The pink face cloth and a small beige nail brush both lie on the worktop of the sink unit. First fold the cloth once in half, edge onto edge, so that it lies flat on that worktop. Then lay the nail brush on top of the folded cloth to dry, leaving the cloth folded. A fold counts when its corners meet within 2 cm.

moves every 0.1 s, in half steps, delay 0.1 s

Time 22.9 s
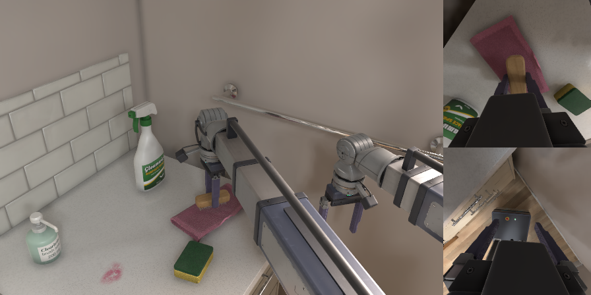C532 R573681438500600500597500524080e586617416 L495681468500600500538500408035e504617444

hold
hold
R500496500
hold
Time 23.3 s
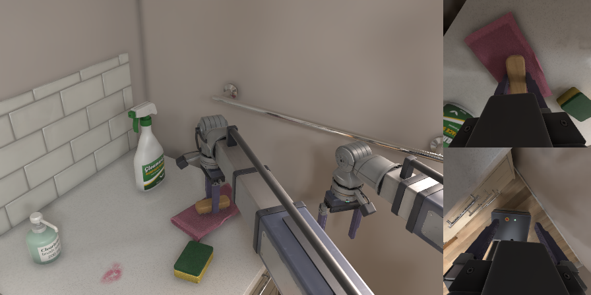C532 R573684437500600500597500524080e586622416 L495684467500600500538500408035e504622443

hold
L500498500500500500520
hold
hold
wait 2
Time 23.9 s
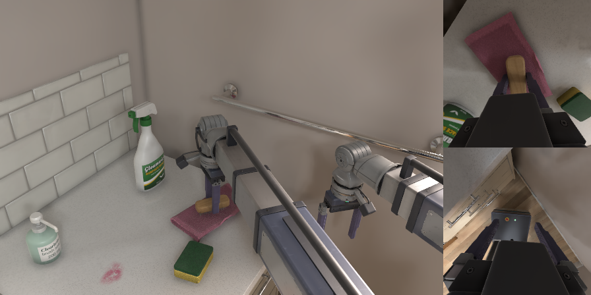C532 R573684438500600500597500524080e586621416 L495684468500600500538500408043e504621444

hold
hold
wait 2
R500490500e500492500 L500490500e498492501
R500476500e500478500 L500476500e498478501
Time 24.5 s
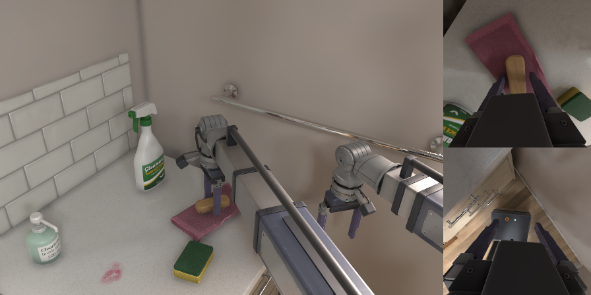C532 R573684438500600500597500524080e586621416 L495684468500600500538500408055e504621444

R502458499e500462500 L502458499e498462501
R502444499e500452500 L501444497e500452500
R502434499e500450500 L502434499e498450501
R500434500e500450500 L500434500e498450501
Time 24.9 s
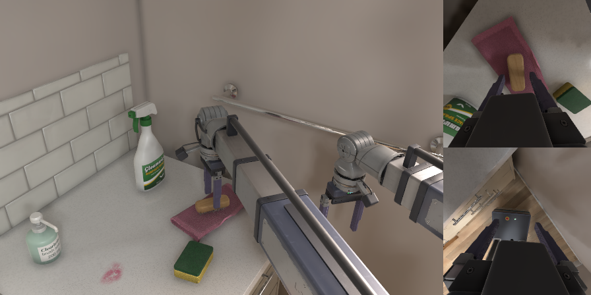C532 R573677438500600500597500524080e586615416 L495677467500600500538500408055e504615443

R500436500e500450500 L500436500e499450503
R500436500e500450500 L500436500e498450501
R499436498e500452500 L502436499e498452501
R501436497e500450500 L502436499e498450501
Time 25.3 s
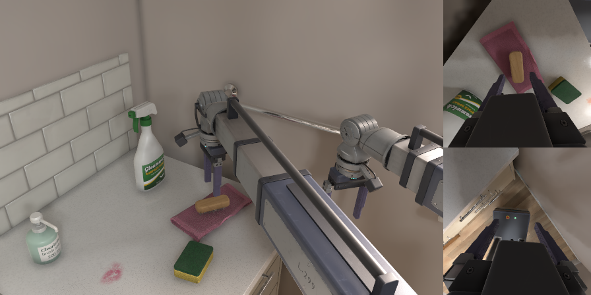C532 R573667438500600500597500524080e586605416 L495667468500600500538500408055e504605444

R502436499e500450500 L502436499e498450501
R502440499e500450500 L500440500e498450501
R500452500e500454500 L500452500e498454501
R500470500e500472500 L500470500e498472501
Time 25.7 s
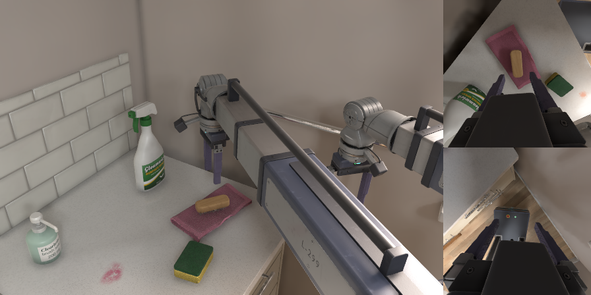C532 R573657437500600500597500524080e586595416 L495657467500600500538500408055e504595443

hold
hold
hold
hold
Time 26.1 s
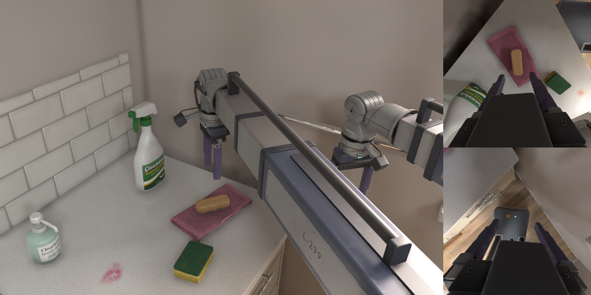C532 R573654438500600500597500524080e586592416 L495654468500600500538500408055e504592444

hold
hold
hold
hold
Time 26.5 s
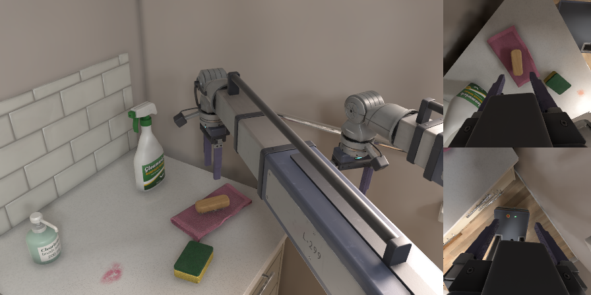C532 R573654438500600500597500524080e586592416 L495654468500600500538500408055e504592444

hold
hold
hold
hold
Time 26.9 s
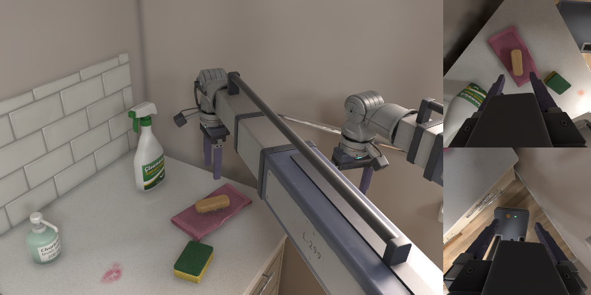C532 R573654438500600500597500524080e586592416 L495654468500600500538500408055e504592444

done
